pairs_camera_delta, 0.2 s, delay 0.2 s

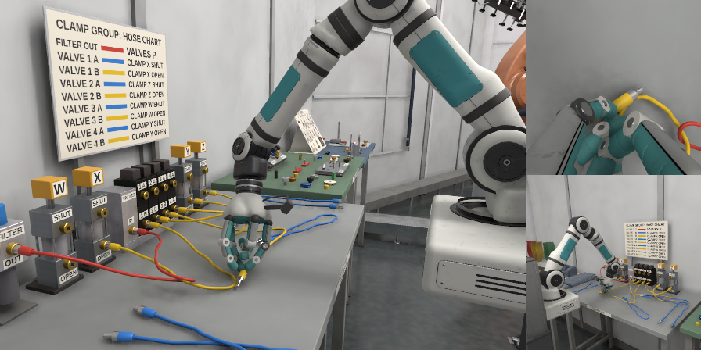R -39 187 832, -5 97 -25, -100 -7 -7, 12, tips 0 -7 145, -20 7 93, 16 21 146, -6 6 148, 12 4 124. Base. Camera 393, 1 -98 -22

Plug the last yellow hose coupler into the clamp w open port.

position x=-3 y=-8 z=+0 rotation rx=+0.0 ry=+1.3 rz=+0.4 grip=-12 thumb thumb_x=+0 thumb_y=+3 thumb_z=-2 index index_x=+0 index_y=+0 index_z=+0 middle middle_x=+0 middle_y=+0 middle_z=+0 ring ring_x=+3 ring_y=-7 ring_z=-4 little little_x=+0 little_y=+0 little_z=+0 | base forward=+0 left=+0 turn_left=+0.0
